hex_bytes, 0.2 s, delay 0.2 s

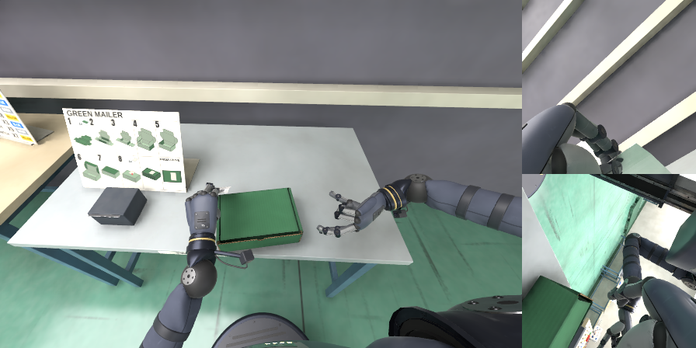R 189 480 292, -83 34 44, -43 11 -90, 96, tips 15 -12 123, 24 106 124, 6 107 125, -10 40 66, -22 39 59. L -133 455 335, -8 49 87, 4 87 -49, 0, tips 16 -42 124, 23 -52 125, 8 -51 125, -10 -43 56, -22 -41 51. Base. Head -10 48. Camera 626, 0 74 67, 100 0 0

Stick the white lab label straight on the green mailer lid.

8008008008008008000008008008008008008008008008008008008008008008009CC89475C88E7DA7FFFFF800800800800800800800800800800800800800800800800800800800800
